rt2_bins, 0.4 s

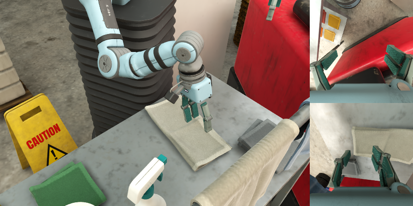R 459 -375 137, 23 -1 -97, -83 53 -20, 60. L 552 212 213, 0 0 -100, 0 100 0, 120. Camera 569 -896 714, -31 65 -70, 91 42 -1

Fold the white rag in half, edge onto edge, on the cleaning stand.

0 119 126 134 129 127 128 128 128 128 128 128 128 128 0
